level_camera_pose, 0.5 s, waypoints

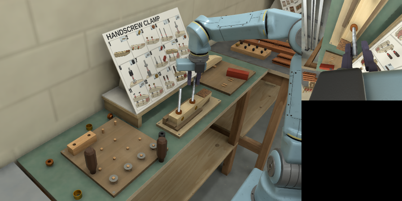R 171 517 872, 1 100 0, -100 1 -2, 20. Base. Camera 665, 0 57 82, 100 0 0
R543629468501600500400501498020 B500500500

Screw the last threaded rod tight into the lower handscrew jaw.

R542629468501600500400501495000
